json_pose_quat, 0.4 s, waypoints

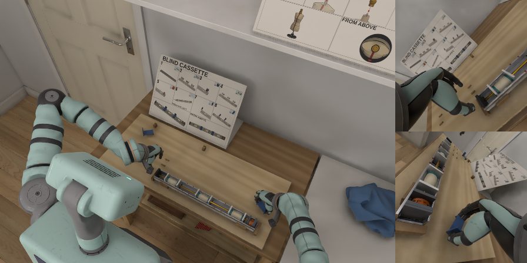R 523 -302 38, 0 0 -100, 49 87 0, 41, tips 13 13 104, 18 66 105, 4 67 105. L 444 122 126, 0 -1 -100, -100 2 0, 29, tips 12 -10 104, 12 -68 105, 5 -36 62. Base. Camera -39 -340 1128, 54 31 -78, 50 -87 0
{"right": {"position": [0.523, -0.302, 0.038], "rotation": [0.001, 0.256, 0.967, 0.001], "gripper": 0.041, "thumb": [0.013, 0.013, 0.104], "index": [0.018, 0.066, 0.105], "middle": [0.004, 0.067, 0.105]}, "left": {"position": [0.444, 0.122, 0.126], "rotation": [0.006, 0.702, -0.712, 0.004], "gripper": 0.029, "thumb": [0.012, -0.010, 0.104], "index": [0.012, -0.068, 0.105], "middle": [0.005, -0.036, 0.062]}, "base": [0.000, 0.000, 0.000]}

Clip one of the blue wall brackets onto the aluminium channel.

{"right": {"position": [0.520, -0.297, 0.084], "rotation": [0.001, 0.231, 0.973, 0.001], "gripper": 0.026, "thumb": [0.015, 0.037, 0.098], "index": [0.017, 0.049, 0.102], "middle": [0.004, 0.056, 0.103]}, "left": {"index": [0.013, -0.068, 0.105]}}
